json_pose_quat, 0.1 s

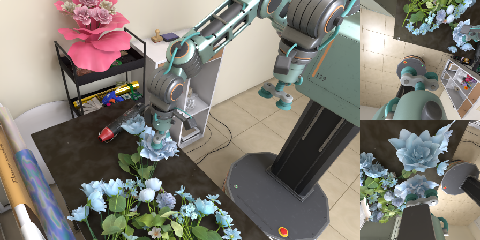R 681 -211 161, 0 0 -100, -89 -46 0, 40. L 529 -18 377, 0 0 -100, 0 -100 0, 40. Camera 996 170 696, -52 -52 -67, -77 63 11
{"right": {"position": [0.681, -0.211, 0.161], "rotation": [0.000, -0.853, 0.522, 0.000], "gripper": 0.040}, "left": {"position": [0.529, -0.018, 0.377], "rotation": [0.000, -1.000, 0.000, 0.000], "gripper": 0.040}}

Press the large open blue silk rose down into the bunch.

{"right": {"position": [0.663, -0.220, 0.142]}}
